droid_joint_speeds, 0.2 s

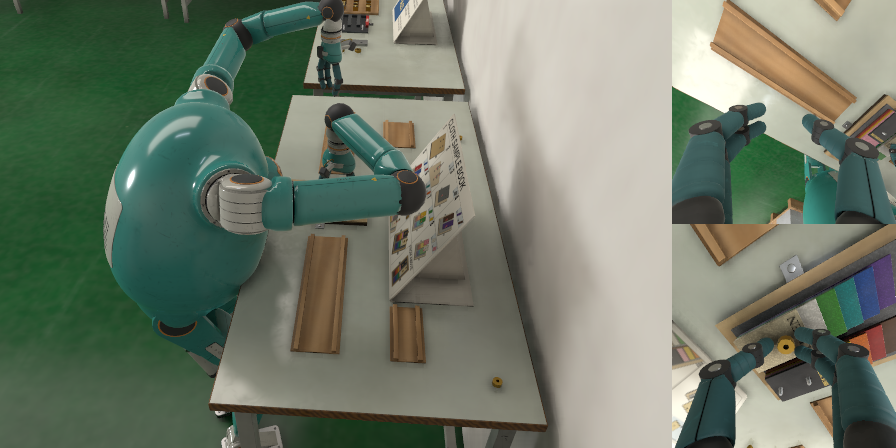R joints 102 33 -68 115 88 -95 -29, 351 22 909, 0 0 -100, -67 74 0, 23, tips 0 -20 146, 12 20 147, -12 19 146. L joints 80 89 -35 102 -79 109 -46, 449 380 1043, 0 0 -100, 13 -99 0, 40, tips 0 29 145, 12 -28 146, -12 -28 146. Torso joints 431. Base. Camera -58 -1113 1813, 26 72 -64, 94 -33 1

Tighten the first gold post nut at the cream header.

[0.05, 0.00, -0.08, -0.05, 0.04, 0.07, -1.97, 0.81, 0.000, 0.000, 0.000, 0.000, 0.000, 0.000, 0.000, 0.000, 0.000, -0.02, -0.01, -0.01, 0.00, -0.01, -0.01, -0.01, 0.69, 0.000, 0.000, 0.000, 0.000, 0.000, 0.000, 0.000, 0.000, 0.000, 0.004, 0.000, 0.000, 0.00]
